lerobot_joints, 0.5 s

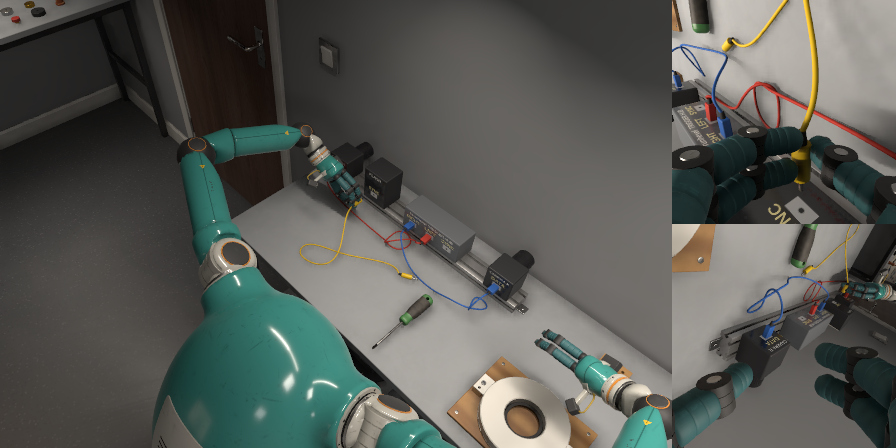R joints 71 119 -55 99 -3 66 57, 463 -345 185, 26 85 -47, -39 53 75, 40, tips 0 -29 145, 12 28 147, -12 28 147. L joints 94 97 -75 92 -27 61 88, 528 288 82, 13 -77 -62, 7 63 -77, 4, tips 0 24 149, 12 3 138, -12 2 139. Torso joints 382. Base. Camera -223 -441 1165, 45 49 -75, 73 -68 0
{"right_j1.pos": 70.6, "right_j2.pos": 118.8, "right_j3.pos": -55.0, "right_j4.pos": 99.1, "right_j5.pos": -2.8, "right_j6.pos": 65.9, "right_j7.pos": 56.8, "right_grip.pos": 31, "right_thumb_x.pos": 0.0, "right_thumb_y.pos": -29.0, "right_thumb_z.pos": 145.3, "right_index_x.pos": 11.5, "right_index_y.pos": 27.7, "right_index_z.pos": 146.5, "right_middle_x.pos": -11.5, "right_middle_y.pos": 27.7, "right_middle_z.pos": 146.6, "left_j1.pos": 93.8, "left_j2.pos": 96.8, "left_j3.pos": -75.3, "left_j4.pos": 92.3, "left_j5.pos": -26.8, "left_j6.pos": 61.5, "left_j7.pos": 88.1, "left_grip.pos": 3, "left_thumb_x.pos": 0.0, "left_thumb_y.pos": 23.7, "left_thumb_z.pos": 148.7, "left_index_x.pos": 11.5, "left_index_y.pos": 2.7, "left_index_z.pos": 137.5, "left_middle_x.pos": -11.5, "left_middle_y.pos": 1.7, "left_middle_z.pos": 139.3, "t1.pos": 381.6, "forward.pos": 0.0, "left.pos": 0.0, "turn_left.pos": 0.0}

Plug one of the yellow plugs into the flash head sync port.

{"right_j1.pos": 70.6, "right_j2.pos": 118.9, "right_j3.pos": -55.1, "right_j4.pos": 99.2, "right_j5.pos": -2.7, "right_j6.pos": 65.9, "right_j7.pos": 56.7, "right_grip.pos": 31, "right_thumb_x.pos": 0.0, "right_thumb_y.pos": -29.1, "right_thumb_z.pos": 145.4, "right_index_x.pos": 11.5, "right_index_y.pos": 27.8, "right_index_z.pos": 146.4, "right_middle_x.pos": -11.5, "right_middle_y.pos": 28.0, "right_middle_z.pos": 146.3, "left_j1.pos": 94.9, "left_j2.pos": 91.4, "left_j3.pos": -75.0, "left_j4.pos": 85.4, "left_j5.pos": -28.6, "left_j6.pos": 65.1, "left_j7.pos": 87.5, "left_grip.pos": 0, "left_thumb_x.pos": 0.0, "left_thumb_y.pos": 11.2, "left_thumb_z.pos": 145.2, "left_index_x.pos": 11.5, "left_index_y.pos": 9.9, "left_index_z.pos": 132.8, "left_middle_x.pos": -11.5, "left_middle_y.pos": 12.6, "left_middle_z.pos": 133.0, "t1.pos": 381.6, "forward.pos": 0.0, "left.pos": 0.0, "turn_left.pos": 0.0}
